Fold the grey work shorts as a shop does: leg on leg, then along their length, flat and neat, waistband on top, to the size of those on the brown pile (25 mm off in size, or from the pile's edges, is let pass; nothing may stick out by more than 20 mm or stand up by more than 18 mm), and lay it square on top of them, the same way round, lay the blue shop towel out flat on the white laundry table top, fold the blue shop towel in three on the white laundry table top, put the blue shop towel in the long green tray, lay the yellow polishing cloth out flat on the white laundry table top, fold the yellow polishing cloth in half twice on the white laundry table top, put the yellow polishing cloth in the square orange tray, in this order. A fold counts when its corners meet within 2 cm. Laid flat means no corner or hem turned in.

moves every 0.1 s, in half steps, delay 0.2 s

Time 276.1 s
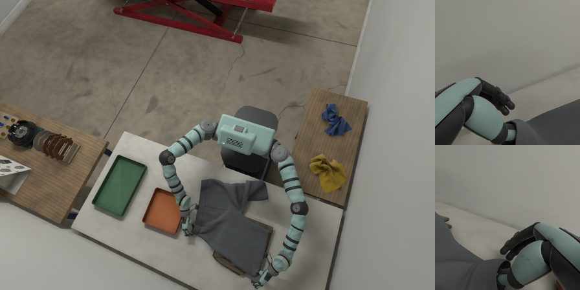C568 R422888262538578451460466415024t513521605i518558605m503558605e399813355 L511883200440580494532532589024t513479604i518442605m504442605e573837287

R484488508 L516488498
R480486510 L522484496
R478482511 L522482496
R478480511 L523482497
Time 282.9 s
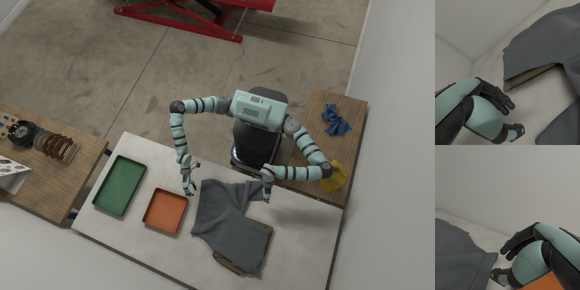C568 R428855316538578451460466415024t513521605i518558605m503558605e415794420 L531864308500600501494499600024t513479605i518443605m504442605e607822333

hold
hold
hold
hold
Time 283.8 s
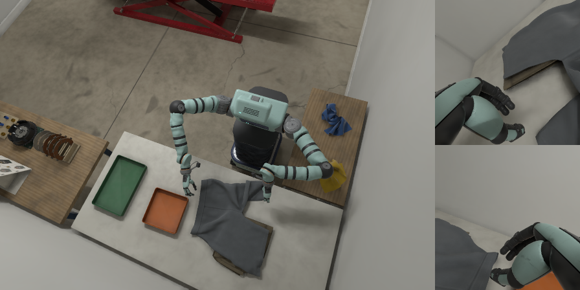C568 R428855316538578451460466415024t513521605i518558605m503558605e415794420 L532864309502600502494498600024t513479605i518443605m504442605e607823333

R510500504502496499500
R531510507506488500500
R557524514514478499500
R583534525521466498500
R596540537527458502500e479546485
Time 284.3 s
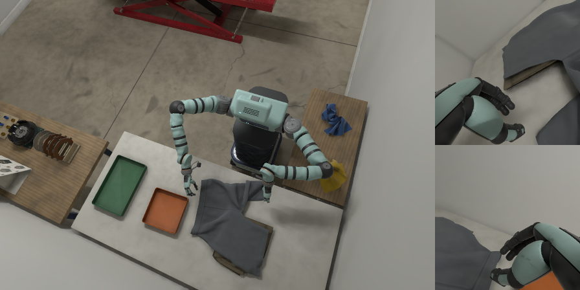C568 R431856316540579454464468413024t513521605i518558605m503558605e415795420 L532864309502600502494498600024t513479605i518443605m504442605e607823333

R593540549529454508500e475554486
R576536556528456517500e472560490
R551528559525462525500e471564492
R518518551520474533500e471566497
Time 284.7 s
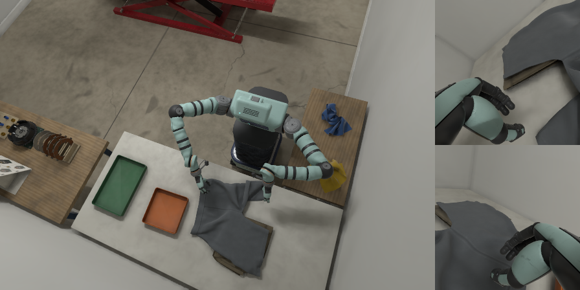C568 R450865324548586483492486401024t513521605i518558605m503558605e411803417 L532864309501600502494498600024t513479605i518443605m504442605e607823333

R488506539512488536500e473562502
R465496525507502538500e478556504 Le497508497
R448484514501512536500e481548507 Le497508497
R441476508495520532500e485542510
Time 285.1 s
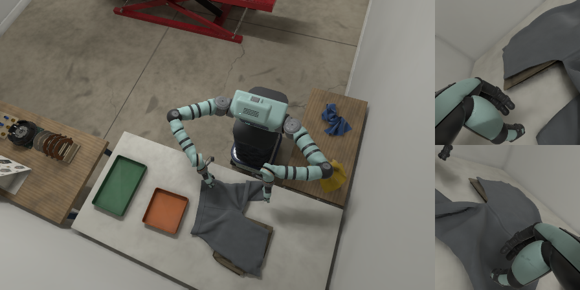C568 R454870334528596505513502401024t513521605i518558605m503558605e405815418 L532864309501600502494498600024t513479605i518443605m504442605e607823333

R443474508493522526500e488534509 Le496498500
R453476506495520519500e492524507
R469480504496514512500
R488492503498508505500e499510496
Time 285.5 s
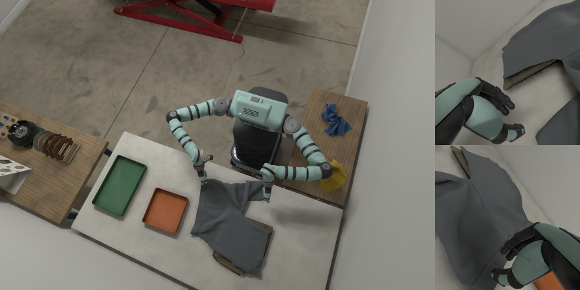C568 R442866337504600502499502400024t513521605i518558605m503558605e401824422 L532864309502600502494498600024t513479605i518443605m504442605e607824333

hold
hold
hold
hold
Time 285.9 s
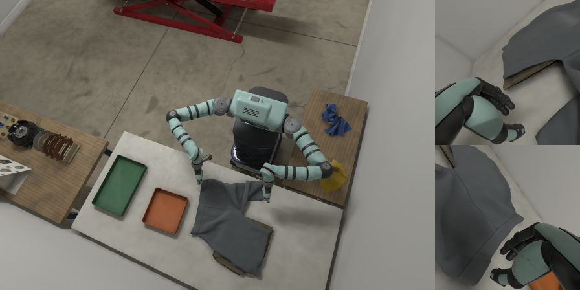C568 R437864337500600500491500400024t513521605i518558605m503558605e401826422 L532864309502600502494498600024t513479605i518443605m504442605e607824333

hold
R501512504498498501500t500497500i500503500m500503500 L501512504t500503500i500496500m500497500
R504528505498494501500t500491500i500509500m500509500 L500526504502498499500t500509500i500491500m500491500
R502538506498492501500t500488500i500511500m500511500 L501538508503496501500t500511500i500489500m500489500
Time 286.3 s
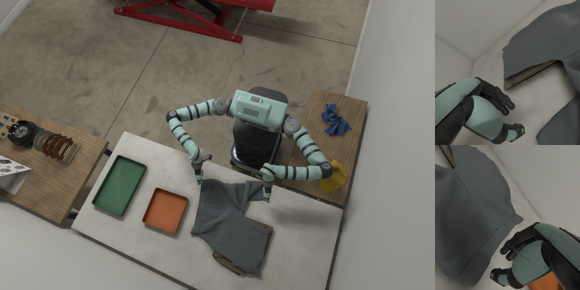C568 R437863337499600500492500400024t513521605i518558605m503558605e401826422 L532864309501600502494499600024t513479605i518443605m504442605e607823333

R502544506496492500500t500491500 L502546510504494500500
R503546507496490500500 L503544507504494500500
R502544510496490500500i500502500 L502542506504494500500
R503540507496492500500m500501500 L501538504
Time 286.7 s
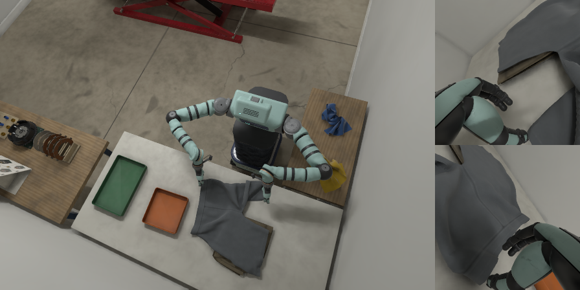C568 R438872338499600497497497400045t513511605i518568606m503568605e399830424 L532873310501600504491496600044t513489605i518432605m504432605e606827332

R502536506496494500500 L501536504503496501500
R503532503498496501500 L501532504
R503526503500498500500 L501528502
R503522501 L501524502
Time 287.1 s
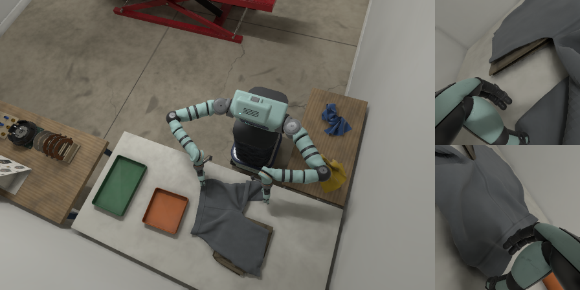C568 R438882339499600494503494400048t513509605i518570606m503570605e398834426 L532882311501600507487493599047t513491605i518431605m504431605e606831331

R501520502 L499520503
R501516502 L500516504
R503512501 L500512504
R503506501 L501506502
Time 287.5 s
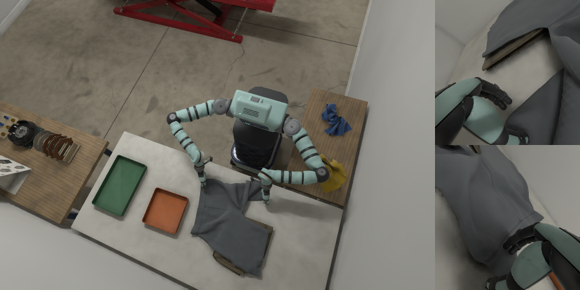C568 R438888339499600494504494400048t513509605i518570606m503570605e398837426 L532888311501600507487493599047t513491605i518431605m504431605e605835330

R501502502
L500498500
L501498502
hold
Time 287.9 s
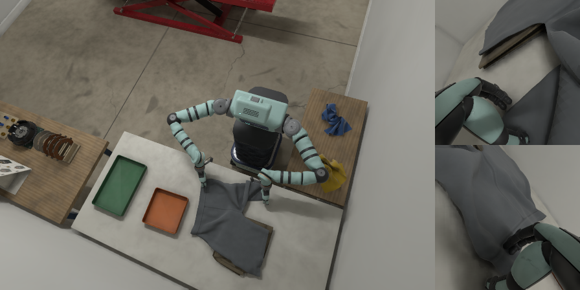C568 R438890339499600494504494400048t513509605i518570606m503570605e398838425 L532891311501600507487493599047t513491605i518431605m504431605e605836330

hold
R500500500 L501500502
R500502500 L500502500
R502502499
hold
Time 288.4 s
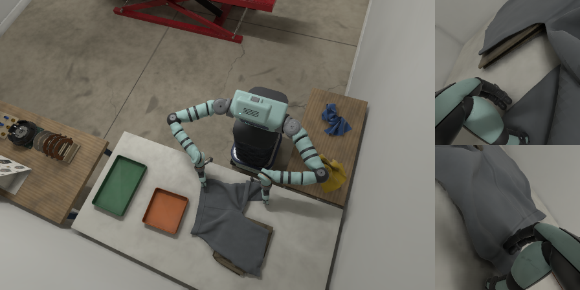C568 R438891339499600494504494400048t513509605i518570606m503570605e398839425 L532891311501600507487493599047t513491605i518431605m504431605e605837330

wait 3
Rt501501500 Lm500499500
hold
L500500500
hold
hold
Rt501503500i500498500m500497501 Lt500497500i500503500m500502500
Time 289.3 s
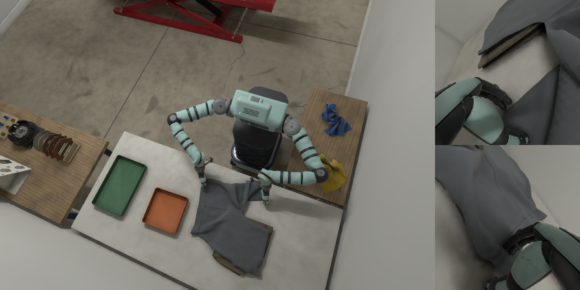C568 R438891338499600494504494400049t512509604i518570606m503570605e398839425 L531891311501600507487494599047t513491605i517431605m504431605e605837330

R500502500t501505500i500495500m500495500 L503502501t500495500i500505500m500505500
Rm500495500 Lt500495500
Rt500505500i500495500m500495500 L501502502t500495500i500505500m500505500
Rt500505500i500495500m500495500 Lt500496500i500505500m500505500
Rt500505500i500494500m500495500 Lt500496500m500505500
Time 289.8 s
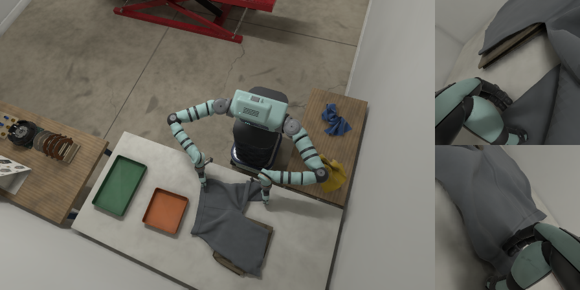C568 R438891338499600494504494400043t513510605i518566606m503565605e398839425 L532892310501600506487494599040t513487605i518433605m504435605e605837330

Rt500505500i500494500m500495500 Lt500496500i500505500m500505500
R499502503t500505500i500494500m500495500 Lt500496500i500505500m500505500
Rt500505500i500493500m500495500 Lt500496500i500505500m500505500
Rt500505500i500493500m500495500 Lt500495500i500505500m500505500
